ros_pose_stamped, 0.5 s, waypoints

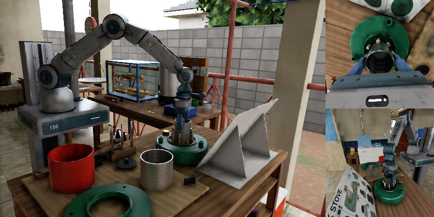R 536 369 943, 0 0 -100, 38 -93 0, 86. Camera 1156 -418 1279, -67 70 -26, 72 69 2
pose: {position: {x: 0.5364, y: 0.3690, z: 0.9426}, orientation: {x: -0.981, y: -0.193, z: 0.000, w: 0.001}}
gripper: {position: 0.0856}

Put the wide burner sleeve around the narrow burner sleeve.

pose: {position: {x: 0.5493, y: 0.3354, z: 0.9951}, orientation: {x: -0.981, y: -0.193, z: -0.001, w: 0.001}}
